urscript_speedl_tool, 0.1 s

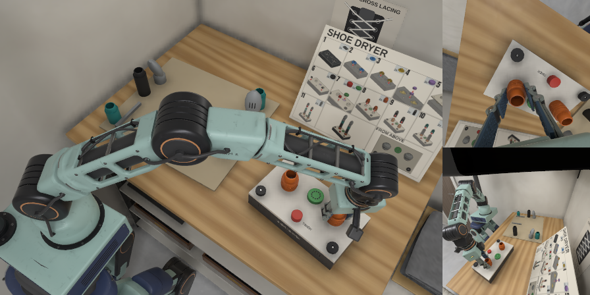R 253 857 423, -1 97 23, -100 0 -3, 41. Base. Camera 1746, -3 81 59, 100 4 0

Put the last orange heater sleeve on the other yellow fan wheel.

speedl(in_tool([0.000, 0.000, 0.000, 0.00, 0.00, 0.00]), a=5)
rq_move(158)
set_base([0.000, 0.000, 0.00])
